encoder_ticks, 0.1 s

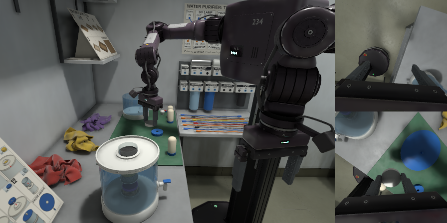R joints 87 60 -109 117 -71 -11 -52, 384 -246 962, 0 0 -100, 29 -96 0, 50. L joints 124 66 -135 123 -72 4 -147, 383 299 1048, 0 0 -100, 94 -33 0, 110. Torso joints 855. Base. Camera 726 469 1322, -48 -80 -36, -86 50 3
3034,2728,811,3375,1237,1922,1461,50,3464,2802,508,3448,1232,2095,371,110,855,0,0,2048

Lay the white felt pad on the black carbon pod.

3049,2628,842,3316,1205,1962,1509,41,3459,2801,506,3446,1237,2092,370,110,858,0,0,2048
